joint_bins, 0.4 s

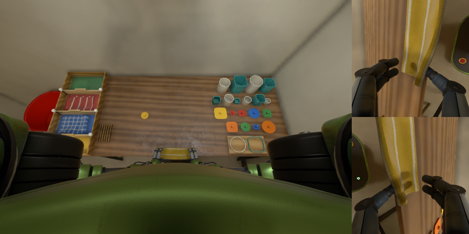R joints -89 -39 105 -6 -58 85, 191 -95 31, 71 17 -69, 70 0 72, 46, tips 0 -32 145, 12 31 147, -12 31 147. L joints -87 -40 105 -6 -57 83, 193 100 32, 70 -18 -69, -70 1 -72, 46, tips 0 32 146, 12 -31 147, -12 -31 147. Torso joints 784. Base. Head 0 69. Camera 87 0 963, 36 0 -93, 0 -100 0

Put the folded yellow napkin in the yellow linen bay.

120 128 126 127 128 136 63 128 133 128 128 123 128 128 124 128 119 129 127 127 128 138 64 128 123 128 128 132 128 128 132 128 128 128 128 128 128 128
